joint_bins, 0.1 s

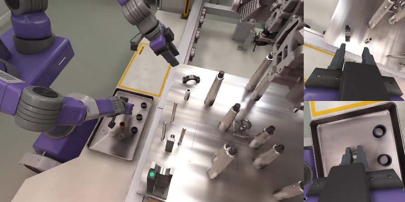R joints 13 88 23 87 -47 12 -55, 430 94 30, 0 57 -82, 100 1 0, 16. L joints -9 39 -1 97 -75 28 78, 619 157 355, 59 13 -80, 21 -98 0, 44. Torso joints 194. Camera 691 -403 852, -15 56 -81, 96 29 2

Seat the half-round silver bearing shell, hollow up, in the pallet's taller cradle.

127 125 128 131 129 128 129 33 128 128 128 128 128 128 128 119 128
